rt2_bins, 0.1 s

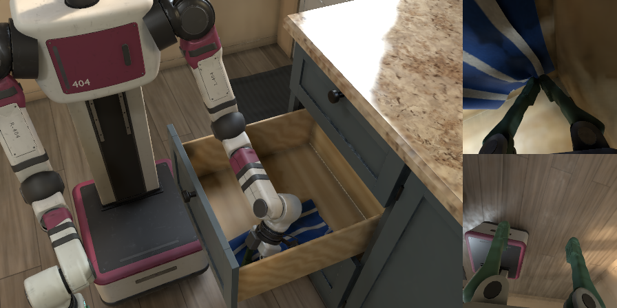R 466 -212 534, 0 0 -100, 0 -100 0, 100. L 447 205 463, 19 -53 -83, 97 -2 24, 1. Camera 913 -46 1506, -61 27 -74, 39 92 1

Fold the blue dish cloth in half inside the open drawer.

0 128 128 128 128 128 128 0 128 128 128 128 128 128 255
